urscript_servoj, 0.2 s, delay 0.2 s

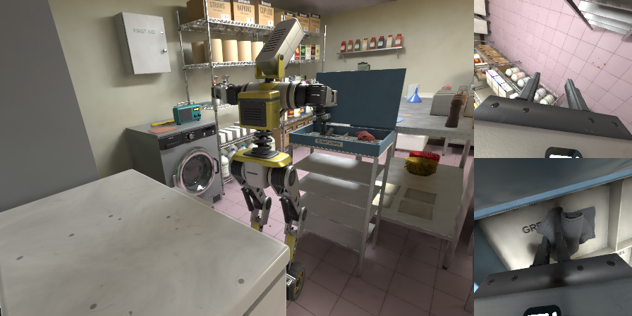R joints 81 1 -96 34 -102 85 -137, 596 -118 835, 2 -23 -97, -14 -96 22, 13. L joints 91 61 -91 126 58 -75 -21, 472 221 976, 58 0 -82, -82 0 -58, 50. Torso joints 391. Base. Camera -1026 -566 1266, 75 56 -34, 58 -81 -6
servoj([1.4084, 0.0176, -1.6789, 0.5855, -1.7745, 1.4830, -2.3931]) # right
rq_move(225) # right
servoj([1.5958, 1.0668, -1.5913, 2.1961, 1.0143, -1.3162, -0.3701]) # left
rq_move(139) # left
set_torso([0.391])
set_base([0.000, 0.000, 0.0000])

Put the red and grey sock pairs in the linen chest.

servoj([1.4103, 0.0076, -1.6328, 0.5915, -1.7379, 1.4426, -2.3939]) # right
rq_move(234) # right
servoj([1.5963, 1.0657, -1.5911, 2.1959, 1.0147, -1.3171, -0.3698]) # left
set_base([0.000, 0.000, -0.0002])
